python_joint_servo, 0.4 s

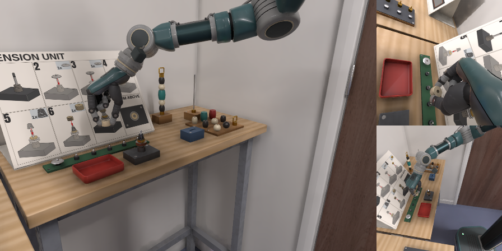R joints 39 44 -59 84 70 -44 -22, 561 -145 953, -1 1 -100, 66 75 0, 7, tips 15 31 124, 16 61 126, 7 45 62, -10 43 56, -22 42 51. Torso joints 912. Base. Camera 26 254 1154, 54 -78 -31, -82 -57 2
arm.servo_j([0.686, 0.767, -1.024, 1.464, 1.226, -0.768, -0.386])
arm.gripper.move(0.007)
arm.move_thumb(0.015, 0.031, 0.124)
arm.move_index(0.016, 0.061, 0.126)
arm.move_middle(0.007, 0.045, 0.062)
arm.move_ring(-0.010, 0.043, 0.056)
arm.move_little(-0.022, 0.042, 0.051)
torso.move(0.912)
base.move(0.000, 0.000, 0.000)

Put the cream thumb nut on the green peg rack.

arm.servo_j([0.648, 0.685, -0.985, 1.482, 0.828, -0.783, 0.137])
arm.gripper.move(0.000)
arm.move_thumb(0.020, 0.063, 0.110)
arm.move_index(0.022, 0.030, 0.111)
